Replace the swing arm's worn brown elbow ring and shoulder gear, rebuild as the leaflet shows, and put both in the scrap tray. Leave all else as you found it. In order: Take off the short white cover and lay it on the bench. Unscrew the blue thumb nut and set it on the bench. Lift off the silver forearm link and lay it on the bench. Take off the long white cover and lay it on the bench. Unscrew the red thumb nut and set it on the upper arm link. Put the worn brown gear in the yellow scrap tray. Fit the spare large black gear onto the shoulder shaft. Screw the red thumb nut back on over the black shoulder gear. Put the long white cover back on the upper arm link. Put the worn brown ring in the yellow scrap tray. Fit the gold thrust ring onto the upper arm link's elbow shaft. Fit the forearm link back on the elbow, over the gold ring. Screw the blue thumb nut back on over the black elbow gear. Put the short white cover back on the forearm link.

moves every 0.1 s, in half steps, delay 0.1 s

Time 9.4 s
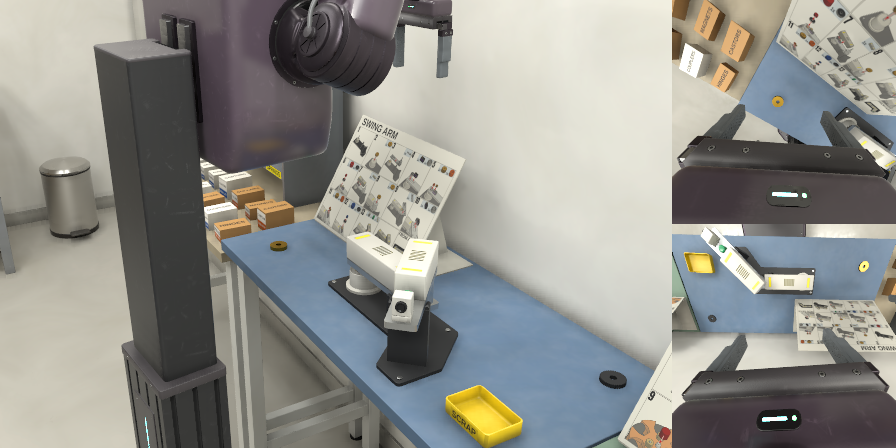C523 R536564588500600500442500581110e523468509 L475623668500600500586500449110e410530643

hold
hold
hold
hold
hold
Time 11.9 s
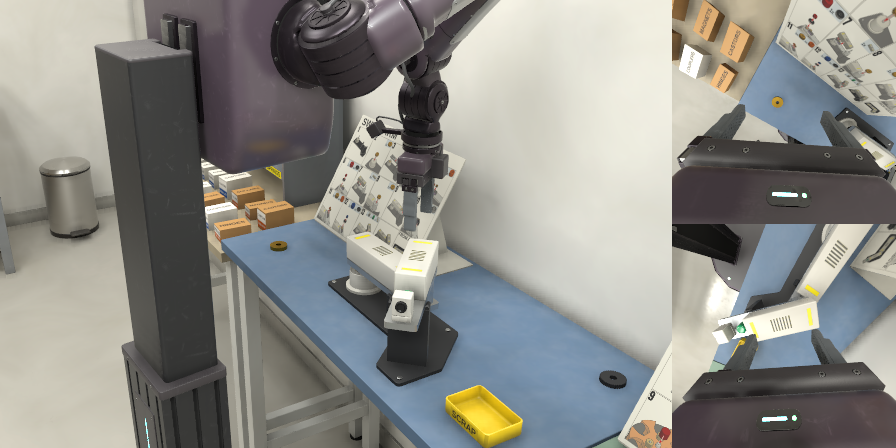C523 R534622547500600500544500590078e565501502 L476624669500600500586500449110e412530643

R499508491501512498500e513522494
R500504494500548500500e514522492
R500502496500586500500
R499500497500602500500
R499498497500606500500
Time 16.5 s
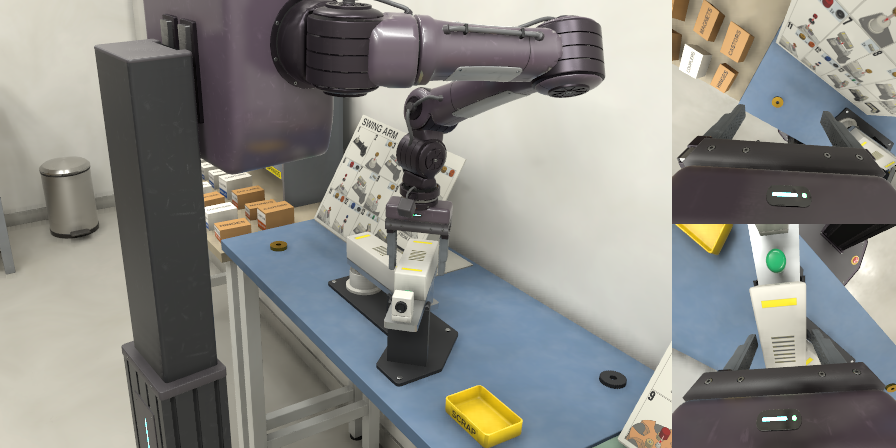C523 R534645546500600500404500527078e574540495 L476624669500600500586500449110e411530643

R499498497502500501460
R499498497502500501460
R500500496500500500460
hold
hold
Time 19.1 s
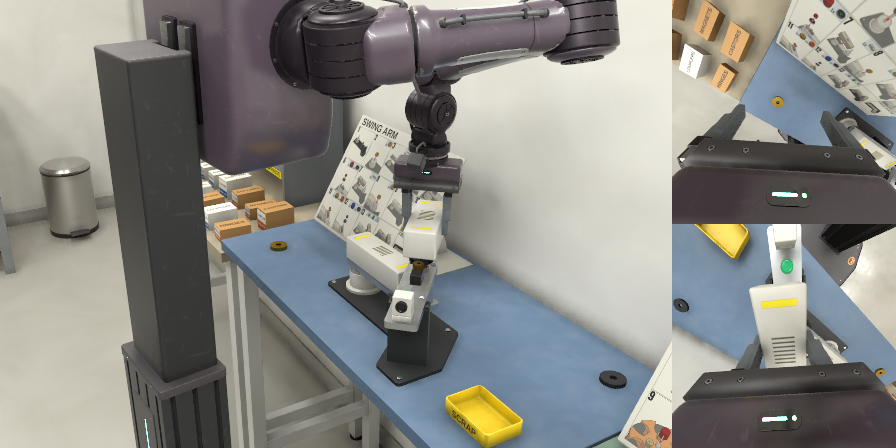C523 R539624544500600500404500527055e576528489 L476624669500600500586500449110e411530643

R578546473e503520456
R576564473e502526467
R575566475e501524468
R575566475e500528472
R574564474e501522481
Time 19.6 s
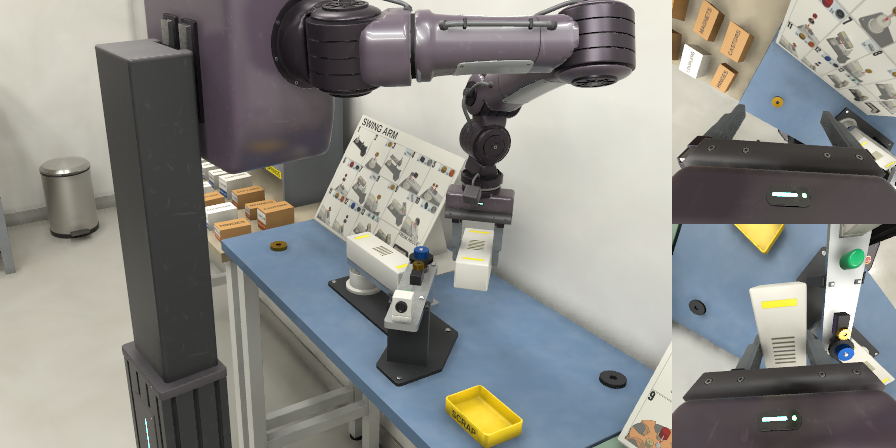C523 R561638538500600500404500527055e576532476 L476624669500600500586500449110e412530643

R574564472
R575562475
R575564475
R574566474e497544503
R567570476
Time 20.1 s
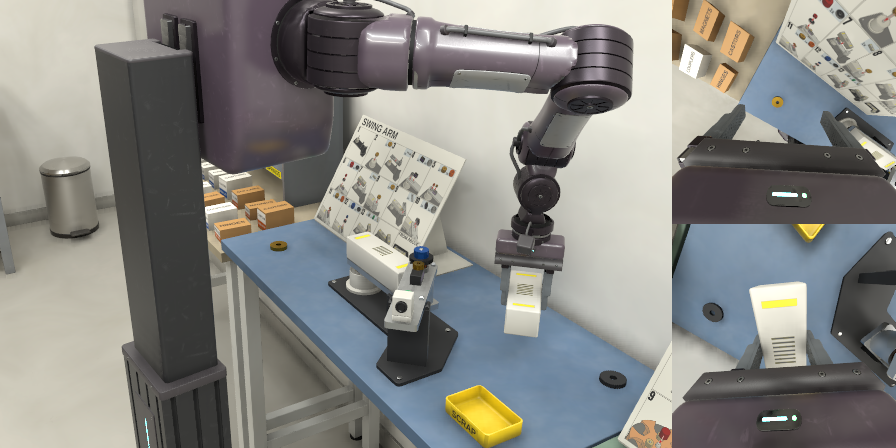C523 R584659530500600500404500527055e575542473 L476624669500600500586500449110e412530643

R557572478
R535566487
R515554495
R503528499
R498506499
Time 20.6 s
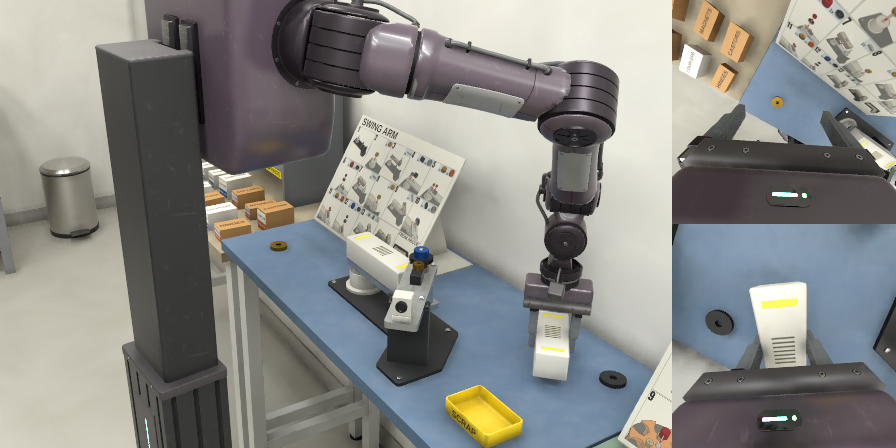C523 R593675527500600500404500527055e574551478 L476624669500600500586500449110e411530643

hold
hold
R499508497
R499516497
R499518497
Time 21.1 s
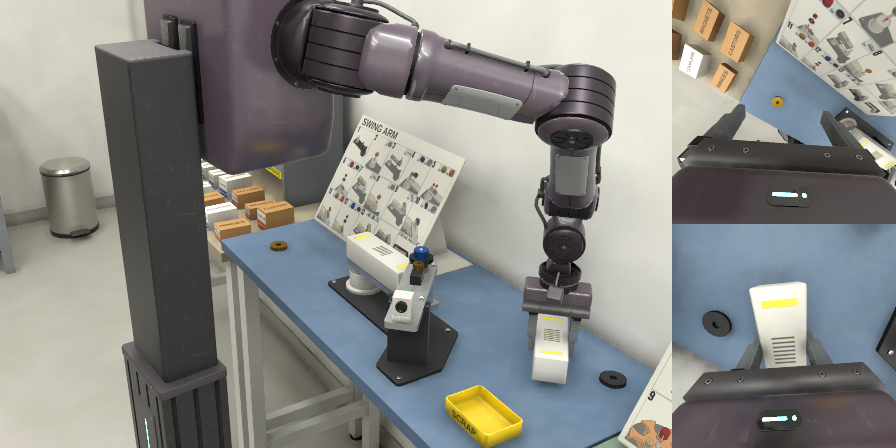C523 R593677528500600500404500527055e574553479 L476624669500600500586500449110e411530643

R501514498502500501514
hold
R499500497
hold
hold
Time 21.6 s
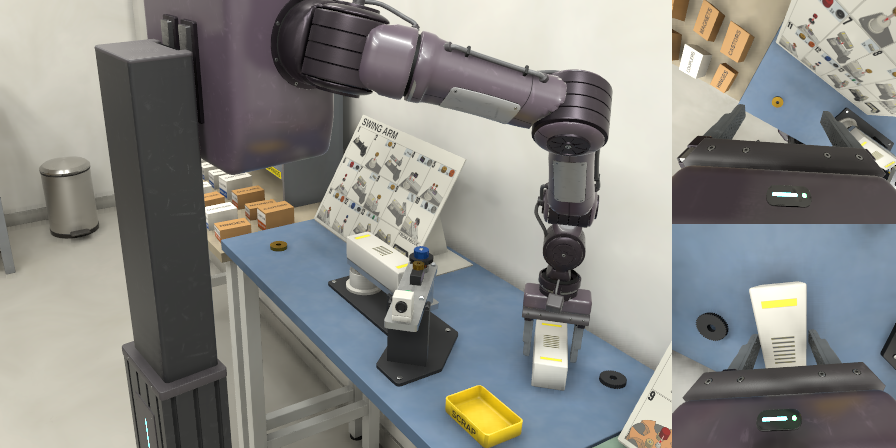C523 R593679528500600501404500527069e573554479 L476624669500600500586500449110e411530643

hold
R499474497
R499448497500500500477e509466488
R496426499e510454480
R489414500e508452477
R478410509500502500500
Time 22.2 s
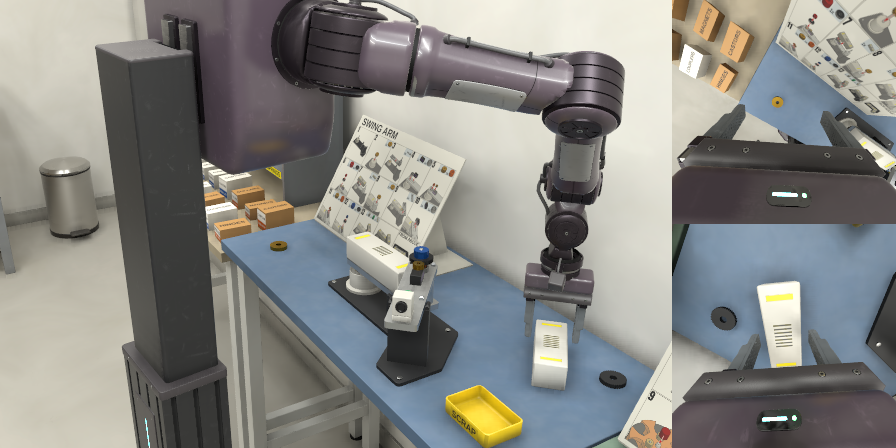C523 R592664528500600501404500527069e575545474 L476624669500600500586500449110e411530643

R462414516500504500500
R446424525500506500500
R433436533497508501500
R422450537497508501500
R419456540500508500500e504486536
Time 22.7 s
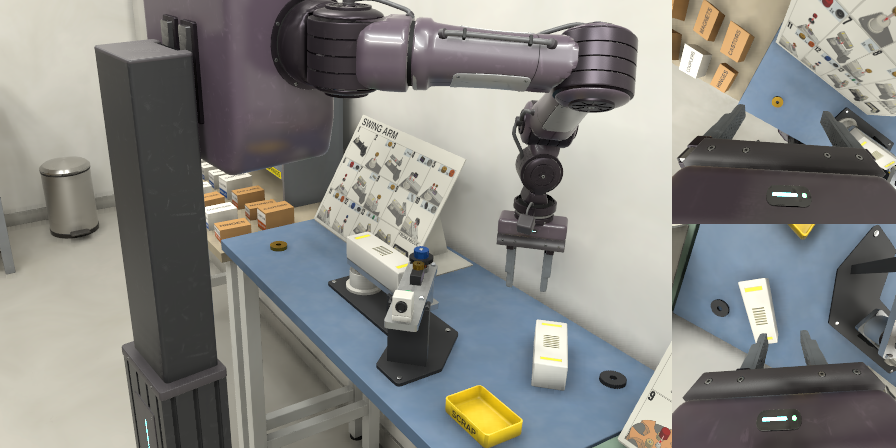C523 R579646535500600500405500532046e576538470 L476624668500600500586500449110e411530643

R417458540500508500500
R419458540500508500500
R417458540501508503500
R417458540501508503500
R418458538500508500500e498488563
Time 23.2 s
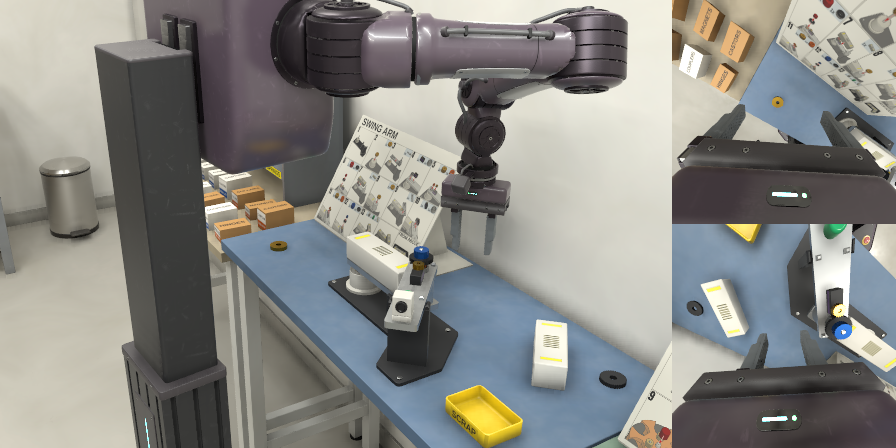C523 R556634547500600501408500539046e576535480 L476624669500600500586500449110e412530643

R420462539500508500500e494488568
R430488534500508500500e490500567
R446516525499506502500e487520557
R470524512e493522531
R491520501e498510510
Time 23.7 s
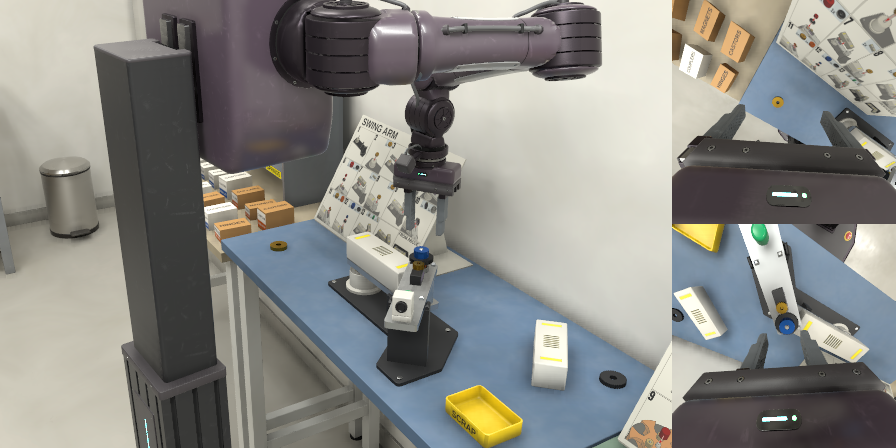C523 R537631557500600500411500545046e574535497 L476624669500600500586500449110e412530643

R500512496e499508504
Re499504502
hold
hold
hold
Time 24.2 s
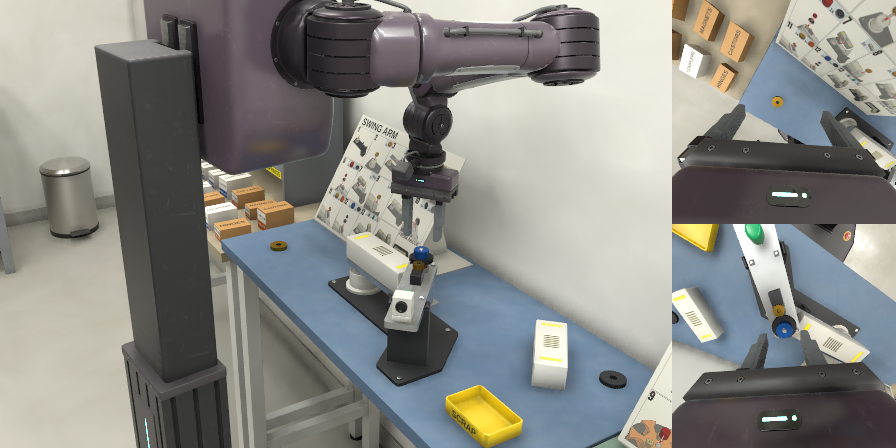C523 R537633557500600500411500545046e574537499 L476624669500600500586500449110e412530643

hold
R500520496
R500540496
R497542497
R499532497501500498500
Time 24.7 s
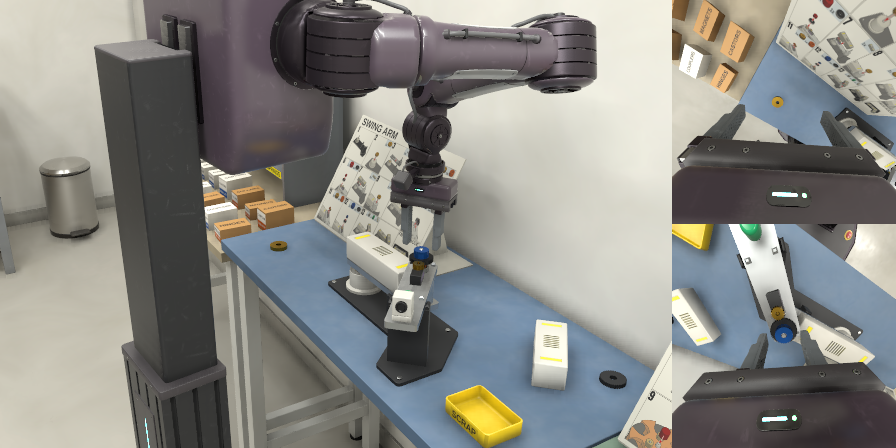C523 R537639557500600500411500545046e574540499 L476624669500600500586500449110e412530643

R499516497
hold
hold
R500498496500500500460
R500498496500500500460
R499500497500500500460
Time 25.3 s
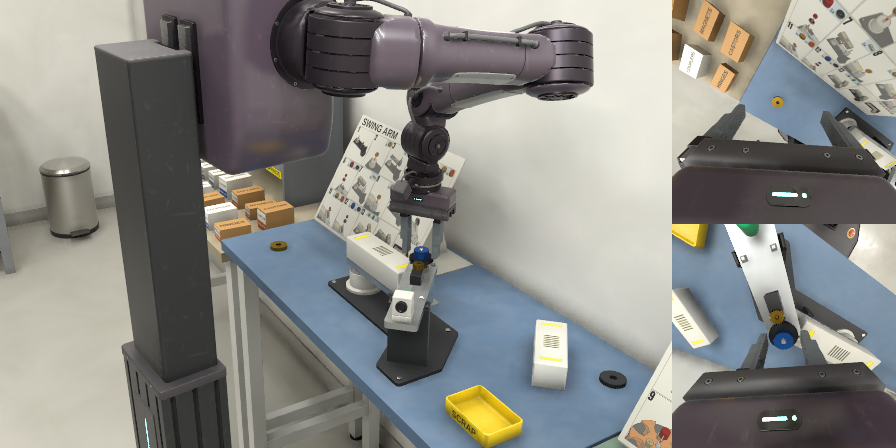C523 R537642557500600500411500545046e573542500 L476624669500600500586500449110e411530643

R499500497
R499498497500500500466
R499498497
hold
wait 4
R499498497502456501500e500484504
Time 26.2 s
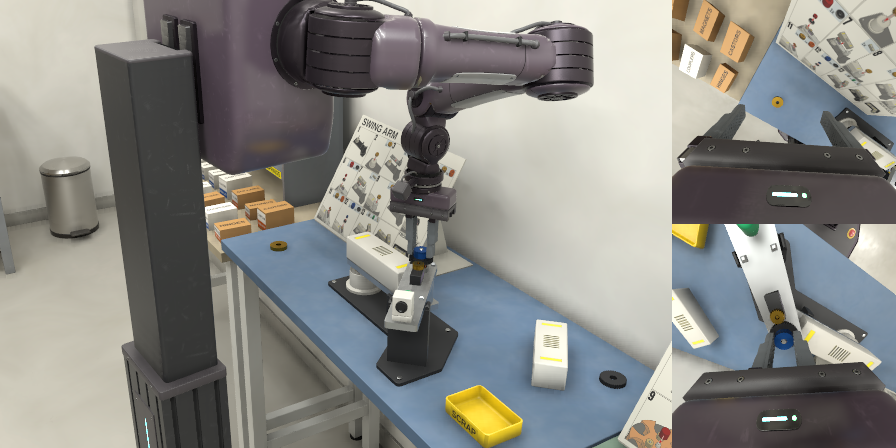C523 R537642557500600500411500545026e573542500 L476624669500600500586500449110e411530643

R499498497502410501500
R499498497500392500500
R499498497500392500500e496474516
R499498497500394500500
R499498497500394500500e495472519
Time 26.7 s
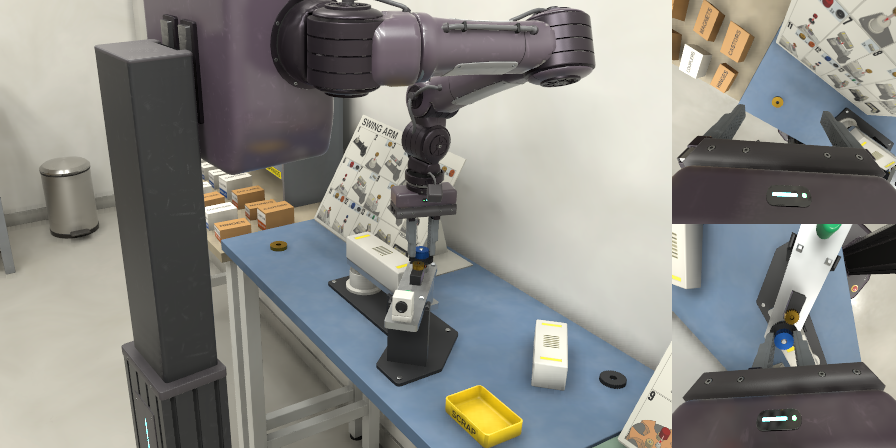C523 R537642557500600500404500472026e573537502 L476624669500600500586500449110e412530643

R499498497500394500500
R497498497500394500500
R497498497501394498500e490470522
R499498497501394498500
R499498497500394500500e494488511
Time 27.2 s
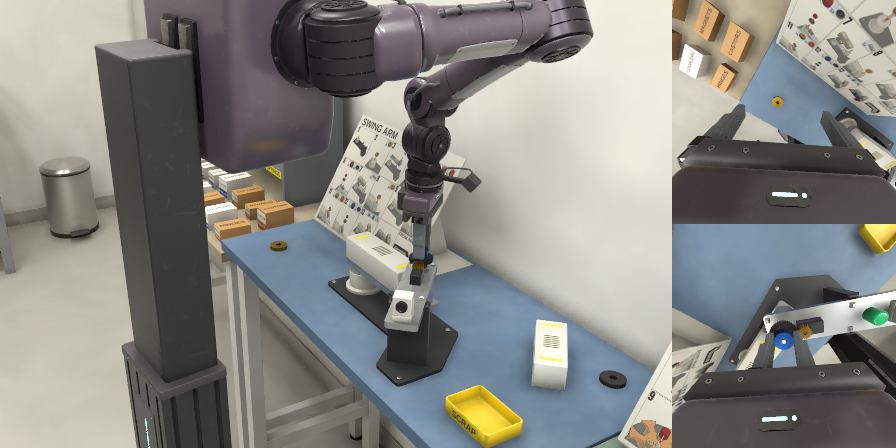C523 R537642557500600500474500403026e571529507 L476624669500600500586500449110e412530643

R499498497500396500500
R500498496500394500500e499500504
R500498496500394500500
R500498496500394500500e499502502
R500498496501394498500e500506500
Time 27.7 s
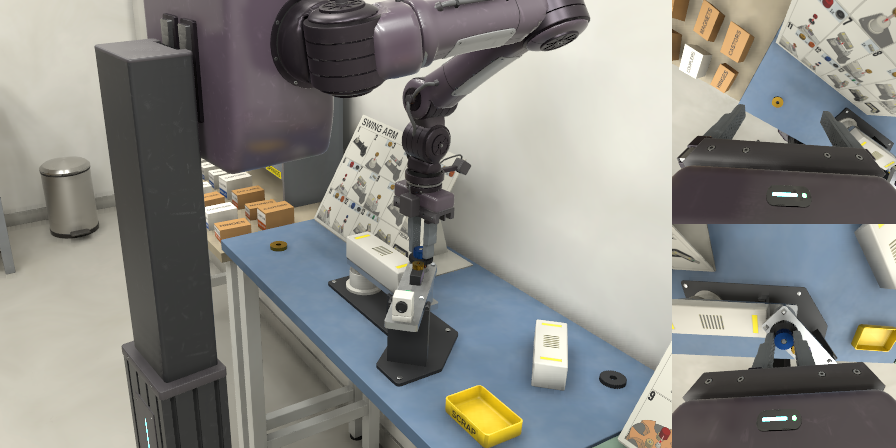C523 R537642557500600500569500427026e570525509 L476624669500600500586500449110e412530643

R500498496501394498500e500506500
R500498496500394500500e499498504
R500498496500396500500e499500504
R500498496501394498500e499498504
R500498496501394498500e499502502
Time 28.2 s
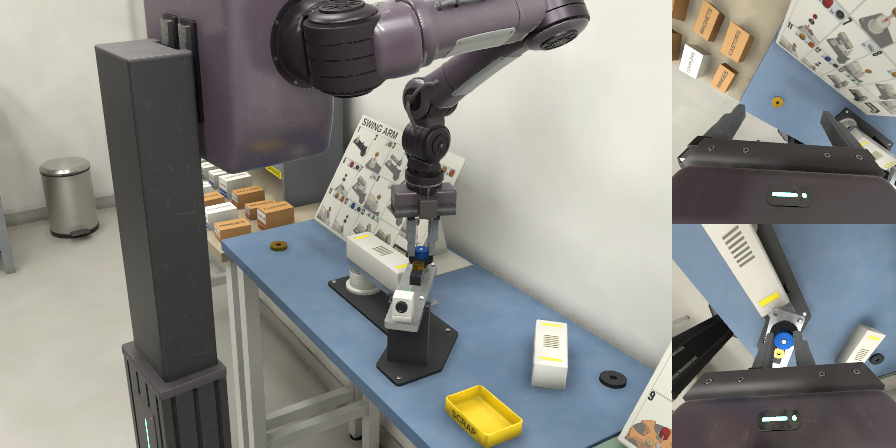C523 R537642557500600500598500521026e570526508 L476624669500600500586500449110e411530643

R501498496501394498500e499506502
R501498496501394498500e499500502
R501498496501394498500e499500502
R501498498501394498500e499498504
R501498498500402500512
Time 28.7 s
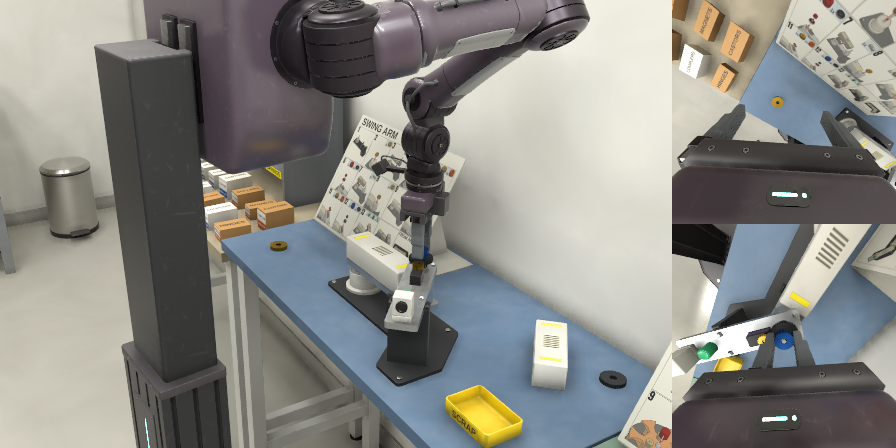C523 R537642557500600500523500597026e570526508 L476624669500600500586500449110e412530643

R501498498500440500500
R501498498501480498500
hold
hold
hold
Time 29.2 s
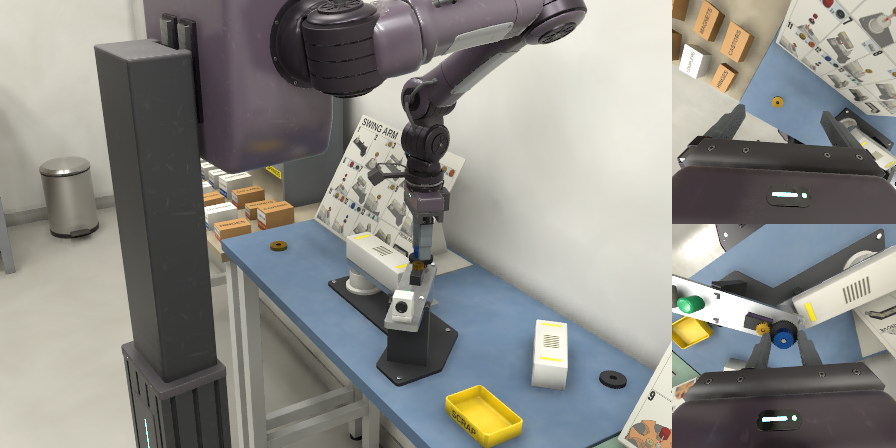C523 R537642557500600500486500599038e569524510 L476624669500600500586500449110e412530643

hold
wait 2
R500500496500542500500
R500500496500586500500
R500500496502600501500
R501498498502602501500
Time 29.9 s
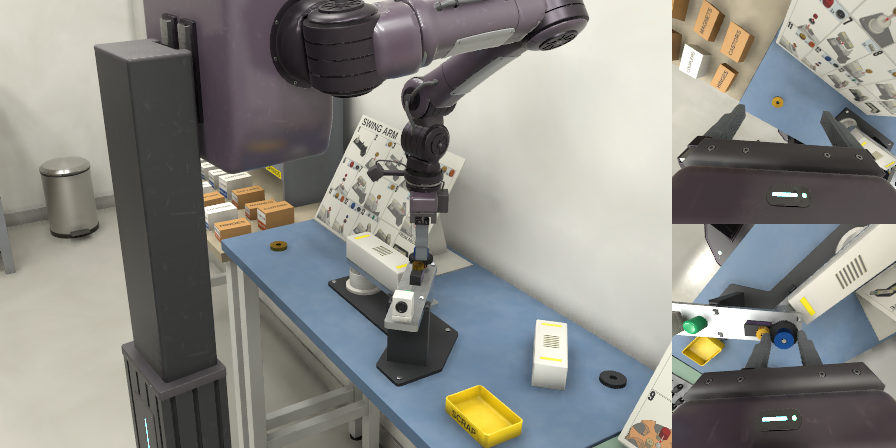C523 R537642557500600500519500598038e571527508 L476624669500600500586500449110e412530643

R499498497500602500500
R499500497500602500500
R499500497500602500500
R499498497502600501500e501522492
R499498497502600501500
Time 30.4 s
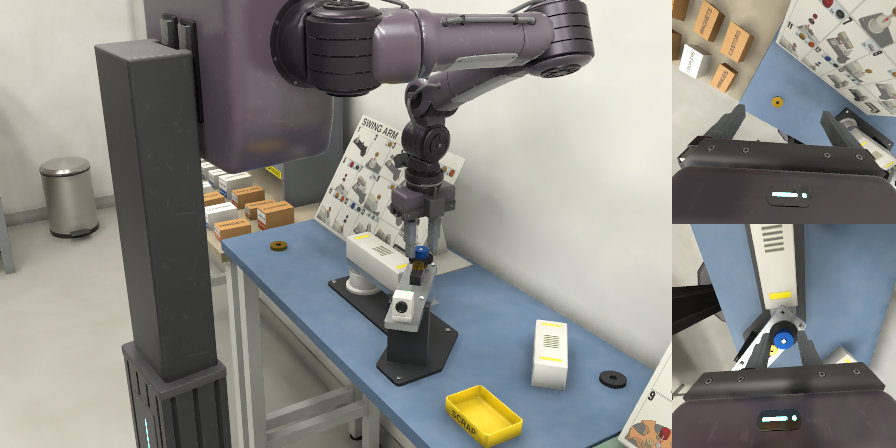C523 R537642557500600500592500538038e573536503 L476624669500600500586500449110e412530643

R500500496500602500500
R500500496500602500500
R499500497500602500500
R499498497500600500500
R499498497500600500500e500516494
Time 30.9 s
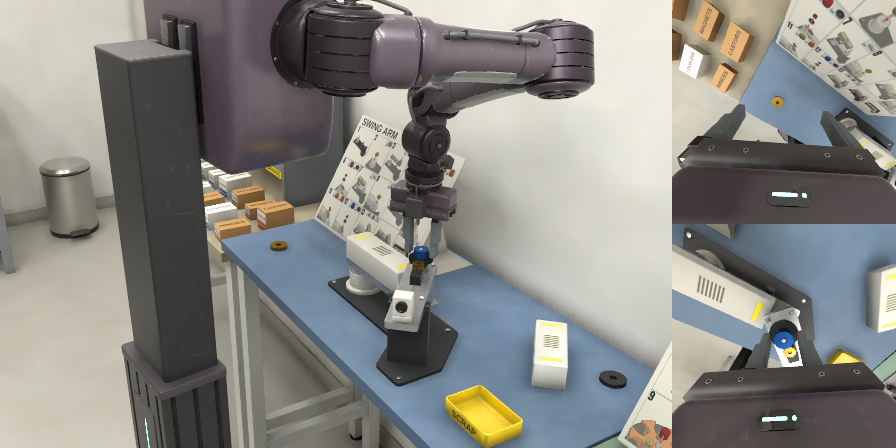C523 R537642557500600500583500444038e573542500 L476624669500600500586500449110e412530643

R501500498500602500500
R501500498500602500500e499502504
R500500496500602500500
R499498497500600500500e500494504
R499498497500600500500e500492506
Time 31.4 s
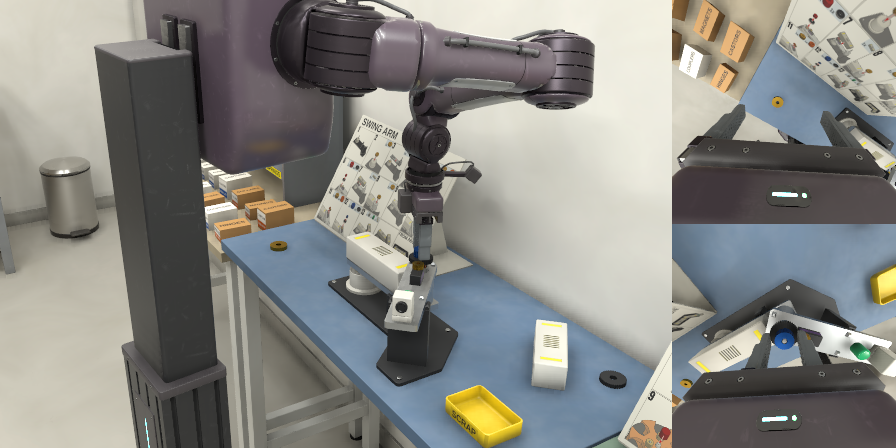C523 R537642557500600500500500400038e573546498 L476624669500600500586500449110e412530643

R499498497500602500500
R500500496500602500500e499500502
R500500496500602500500e501494503
R499498497500600500500e501494503
R499498497500600500500e498500506
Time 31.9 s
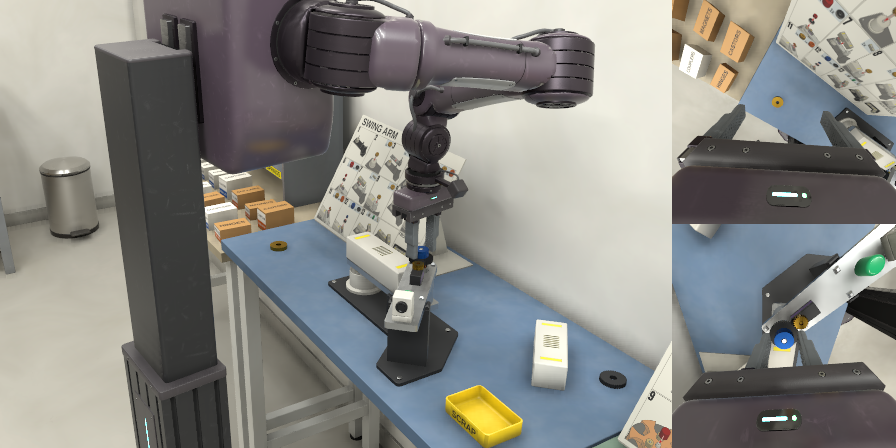C523 R537642557500600500417500444038e573545499 L476624669500600500586500449110e412530643

R501498498500602500500
R500500496500602500500e499500504
R500500496500602500500e500492504
R498498499502594501500
R499500497500558500500
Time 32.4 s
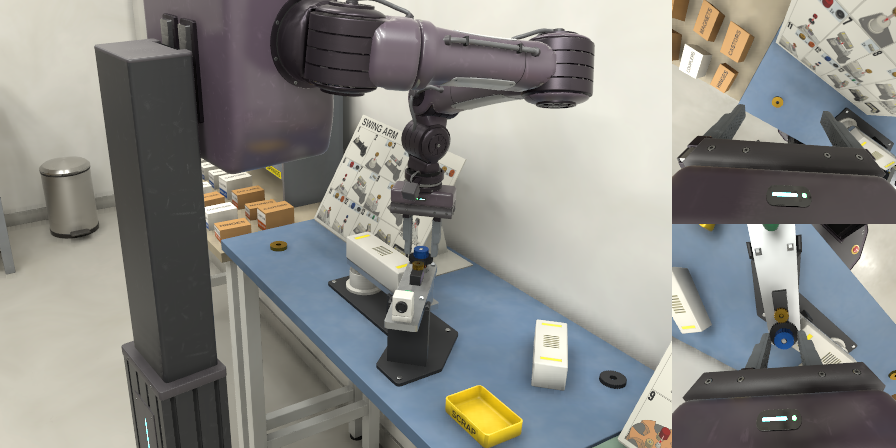C523 R537642557500600500411500546038e573546498 L476624669500600500586500449110e412530643

R500500496500518500500
hold
R499498497500500500462
hold
hold
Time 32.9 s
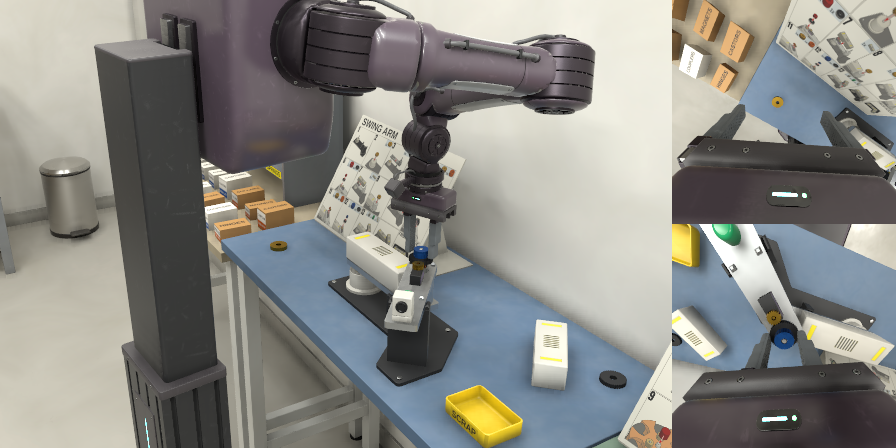C523 R537642557500600500420500561038e573547498 L476624669500600500586500449110e412530643

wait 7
R500500496
hold
hold
R500500496500456500500
R500500496500412500500e500480513
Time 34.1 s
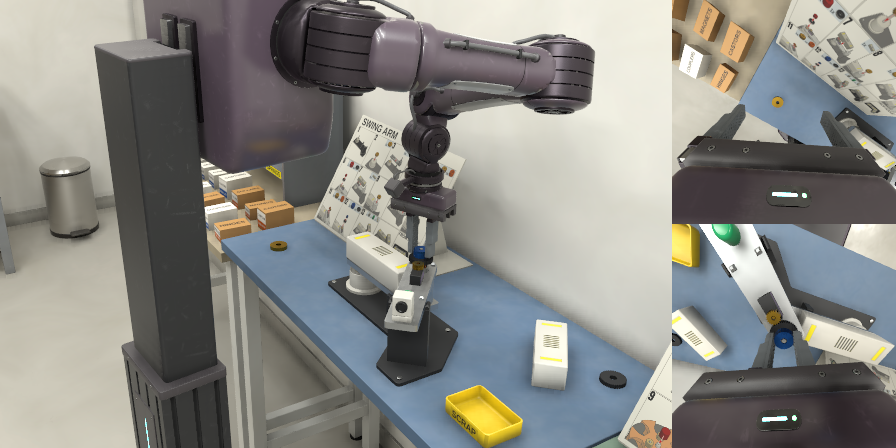C523 R537642557500600500418500557026e573547498 L476624669500600500586500449110e412530643

R499500497500400500500
R499500497500398500500
R500500496500398500500e499474515
R500500496500398500500
R499500497500400500500
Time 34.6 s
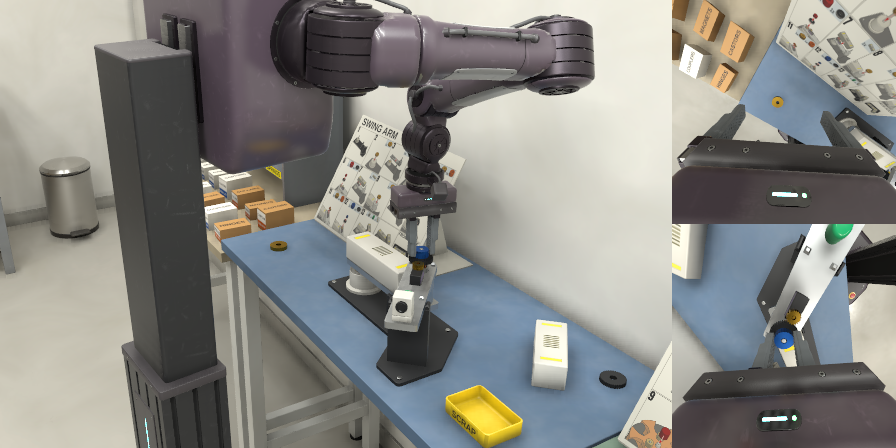C523 R537642557500600500407500464026e573540501 L476624669500600500586500449110e412530643

R499500497501400498500e496474518
R500500496501398498500
R500500496500398500500
R500500496500398500500e494474517
R499500497500398500500
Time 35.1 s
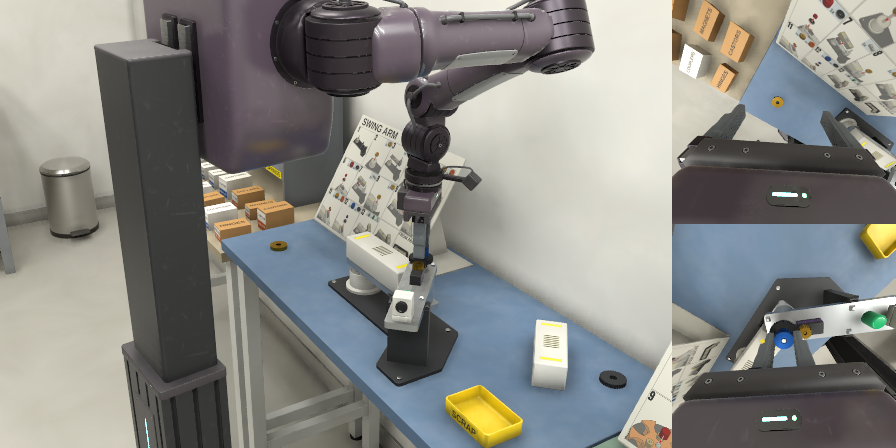C523 R537642557500600500478500402026e572533504 L476624669500600500586500449110e412530643

R499500497500398500500e489468524
R500500496500400500500
R499500497501400498500e493488512
R499500497501398498500e499498504
R500500496500398500500e499502504
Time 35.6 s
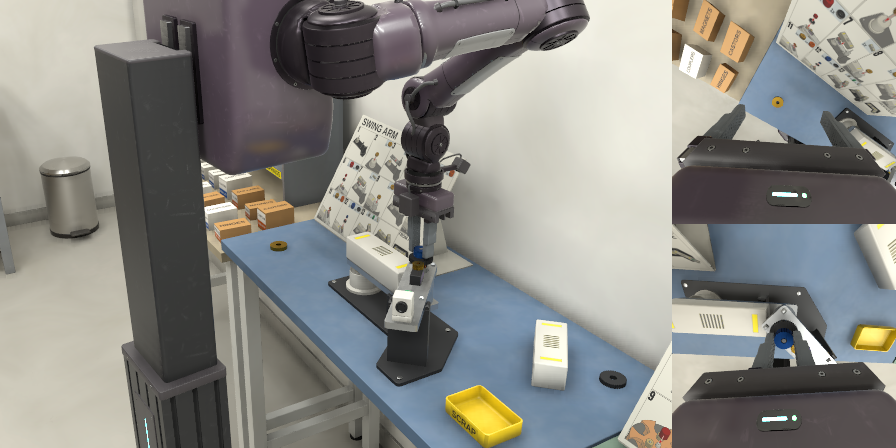C523 R537642557500600500569500428026e570526508 L476624669500600500586500449110e412530643

R500500496500398500500e499500504
R499500497500398500500e499504504
R499500497500398500500e499502504
R499500497500400500500e499508502
R499500497500400500500
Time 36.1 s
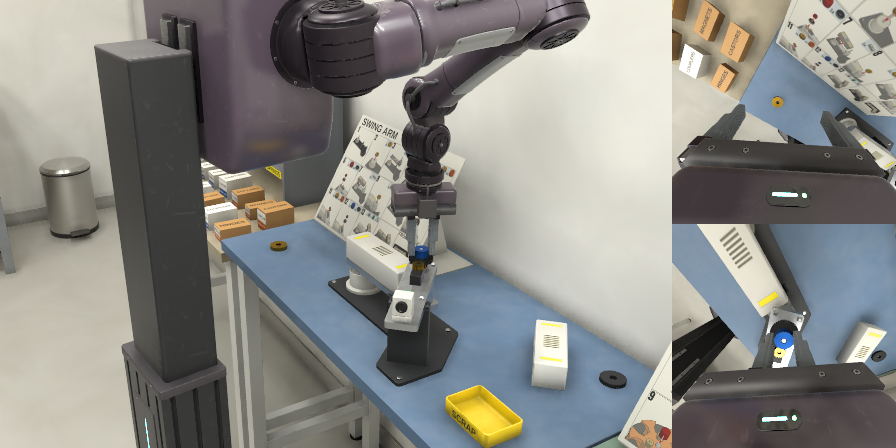C523 R537641557500600500598500517026e570526508 L476624669500600500586500449110e412530643

R500500496500398500500e499504502
R499500497501398498500e499504504
R499500497500398500500e503506499
R499500497500398500500
R499500497500398500500
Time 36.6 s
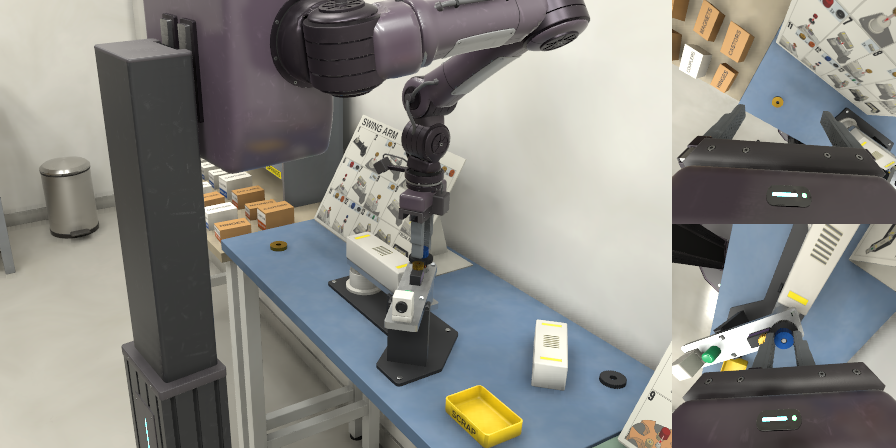C523 R537641557500600500540500592026e570526508 L476624669500600500586500449110e412530643

R499500497500406500512
R500500496500442500500
hold
hold
hold
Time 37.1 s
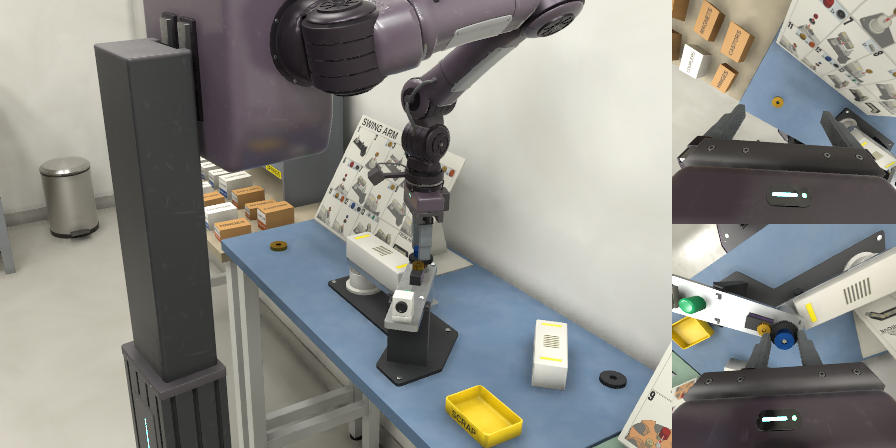C523 R537642556500600500486500599038e569522511 L476624669500600500586500449110e412529643

hold
hold
hold
R498498499500544500500
R499498497500586500500
R501500496500600500500
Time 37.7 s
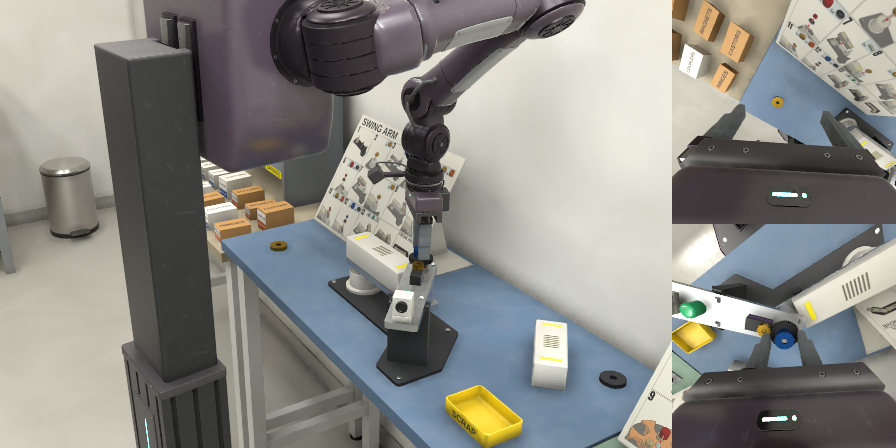C523 R537641557500600500500500600038e569523510 L476624669500600500586500449110e412529643

R501500496502602501500
R499500497501602498500
R499498497500600500500
R499498497500600500500
R499500497500602500500
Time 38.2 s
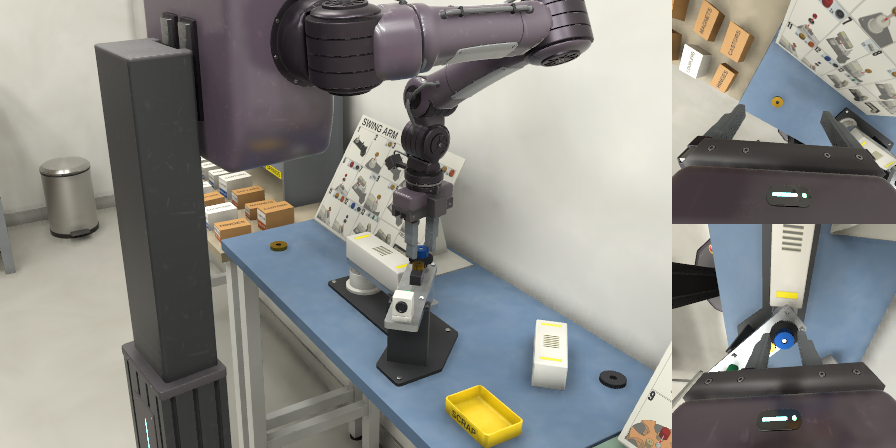C523 R537641557500600500583500556038e572532505 L476624669500600500586500449110e412529643

R499500497500602500500e504526489
R500500496500602500500
R500498496500600500500
R499498497501600498500
R499500497501602498500e500520496
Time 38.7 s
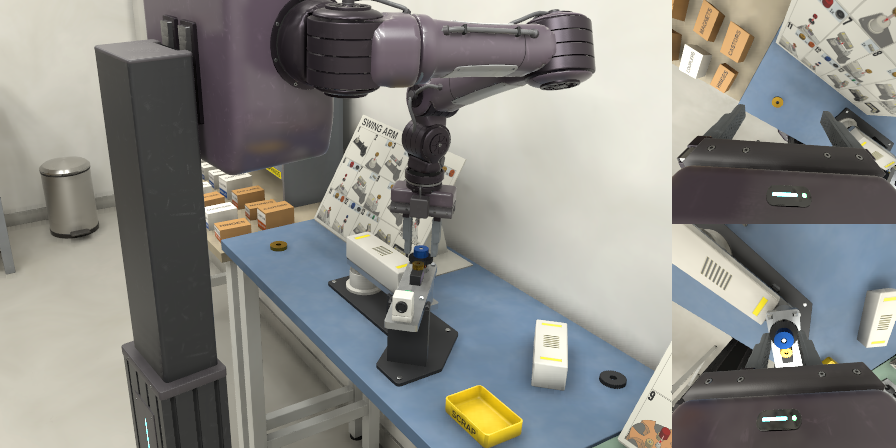C523 R537641556500600500593500462038e573539501 L476624669500600500586500449110e411530643

R499500497502602501500
R499500497502600501500
R499500497500600500500e499516497
R501498498500602500500e500494504
R499498497500602500500
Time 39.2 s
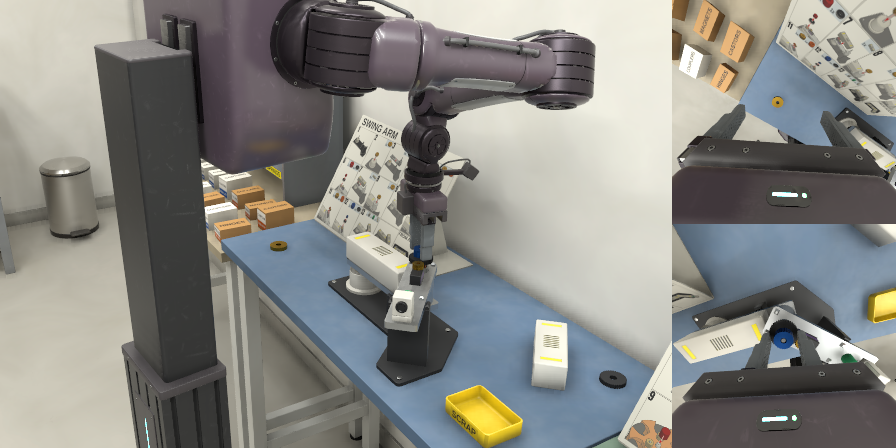C523 R537642556500600501520501402038e573545498 L476624669500600500586500449110e412530643

R499498497500600500500e499502504
R500500496500600500500e500494504
R499500497500602500500
R499500497500602500500e499502504
R501498496502602501500e499496502
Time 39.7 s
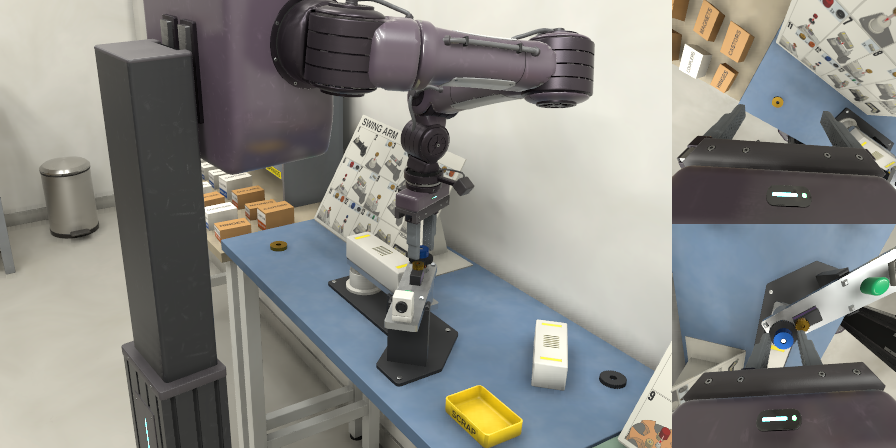C523 R536642557500600500423500436038e573545499 L476624669500600500586500449110e412530643

R501498498502600501500e501502498
R500500496499600502500e498500506
R500498496499602502500
R499498497500602500500e499512497
R499500497500594500500
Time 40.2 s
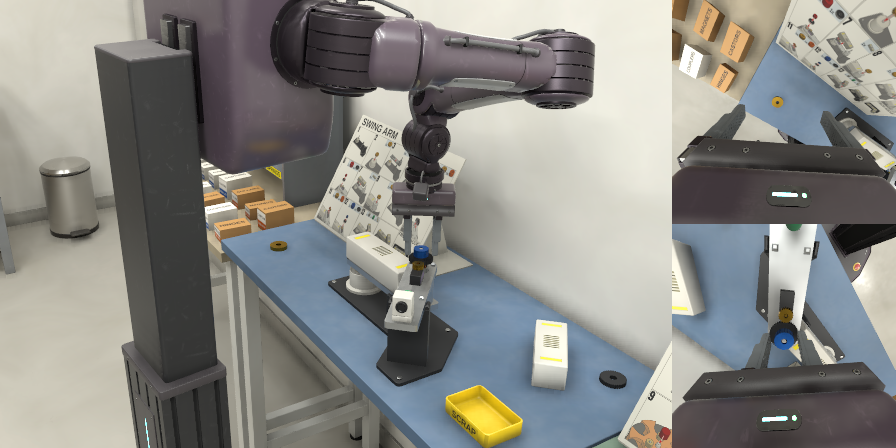C523 R537641557500600500402500519038e573546498 L476624669500600500586500449110e412530643

R499500497500558500500
hold
hold
R499498497502500501462
hold
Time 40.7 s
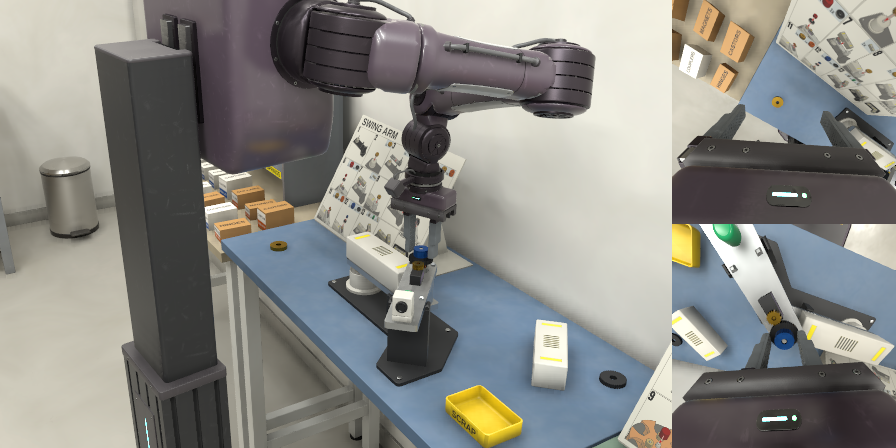C523 R537642557500600500420500560038e573548497 L476624669500600500586500449110e412530643

hold
hold
hold
hold
hold
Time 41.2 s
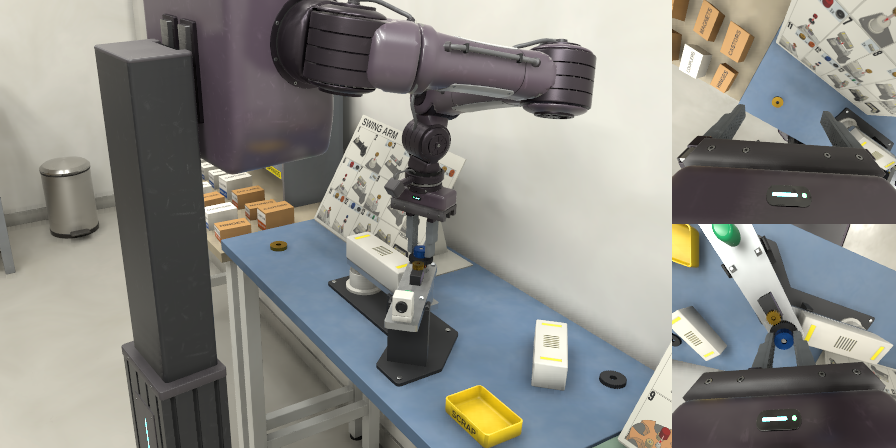C523 R537641557500600501420499561026e573548497 L476624669500600500586500449110e412530643

hold
R499500497500456500500
R499500497501412498500
R499500497501400498500e501474513
R499500497498398499500
R499500497499398497500
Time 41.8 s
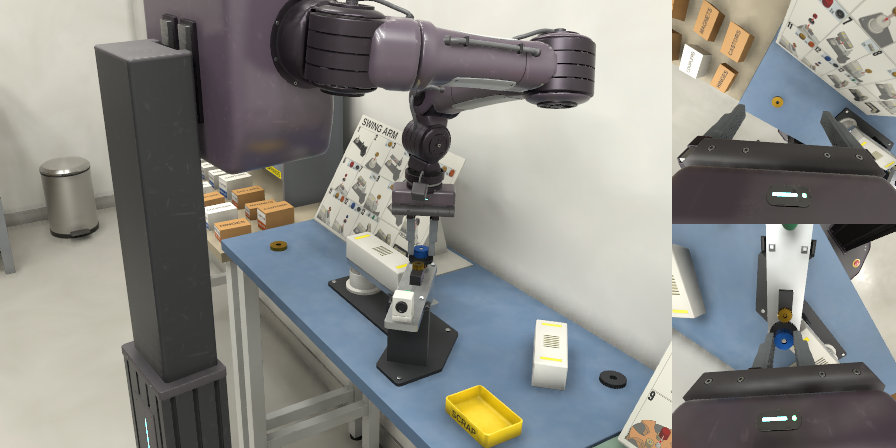C523 R537641557500600500400500492026e573543499 L476624669500600500586500449110e412530643

R499500497501398498500
R499500497500398500500e500474513
R499500497500398500500
R499500497500400500500
R499500497500400500500e496474516
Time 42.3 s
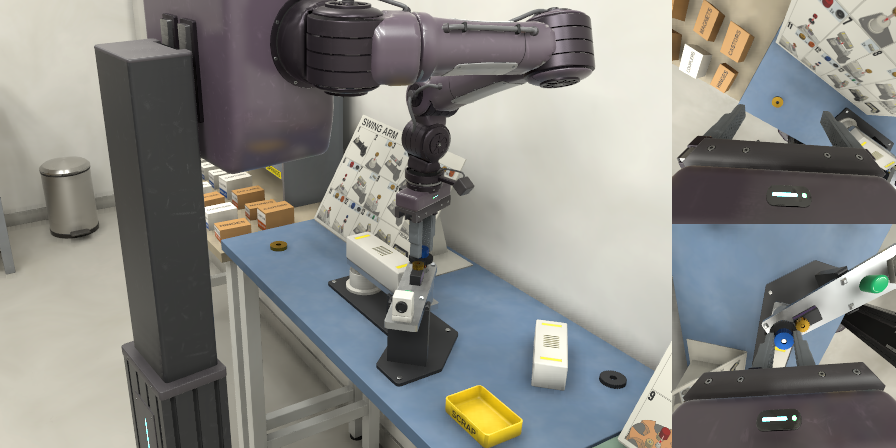C523 R537641557500600500443500418026e573538502 L476624669500600500586500449110e412530643

R499500497500398500500
R499500497500398500500
R497500497500398500500e494472517
R497500497500398500500
R499500497500400500500
